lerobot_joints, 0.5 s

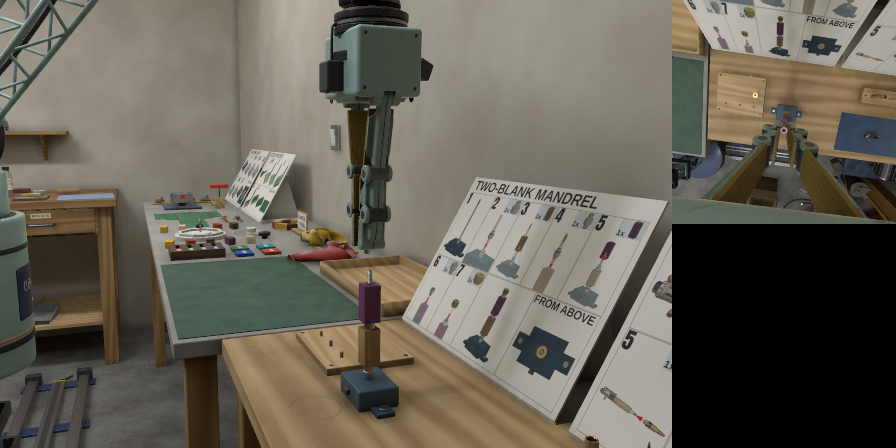R joints 51 54 57 0 70 -51, 667 -775 226, 0 1 -100, 1 -100 -1, 13. Torso joints 176. Camera 394 -1458 346, 32 94 -15, 95 -32 0
{"j1.pos": 50.6, "j2.pos": 53.9, "j3.pos": 57.2, "j4.pos": 0.1, "j5.pos": 69.5, "j6.pos": -51.4, "grip.pos": 7, "t1.pos": 176.3}

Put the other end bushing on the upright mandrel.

{"j1.pos": 50.8, "j2.pos": 54.7, "j3.pos": 57.3, "j4.pos": -0.1, "j5.pos": 68.2, "j6.pos": -51.6, "grip.pos": 4, "t1.pos": 176.3}
